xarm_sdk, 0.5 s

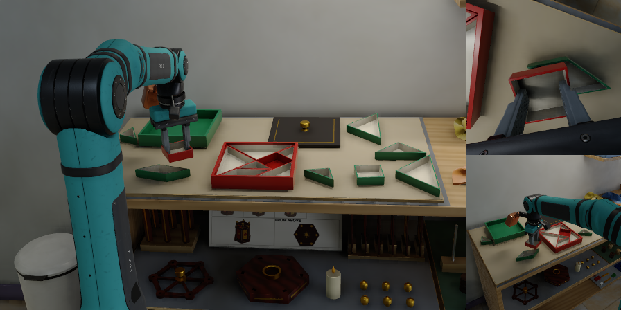R 611 183 888, 0 0 -100, -74 67 0, 42. Camera -607 -612 1556, 80 42 -43, 43 -90 -6
arm.set_servo_cartesian([611.0, 182.9, 888.2, 179.8, 0.2, -132.0])
arm.set_gripper_position(322)

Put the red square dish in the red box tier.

arm.set_servo_cartesian([664.8, 64.0, 889.7, 180.1, 0.0, -124.7])
arm.set_gripper_position(361)
